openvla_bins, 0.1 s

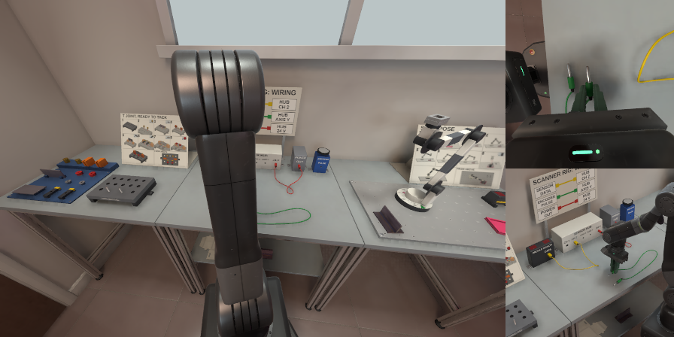R -62 147 714, -14 80 59, -3 -59 80, 13. Base. Head -6 36. Camera 589, 0 -81 -59

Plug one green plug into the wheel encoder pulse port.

141 117 127 128 138 136 15 128 128 128 128 128
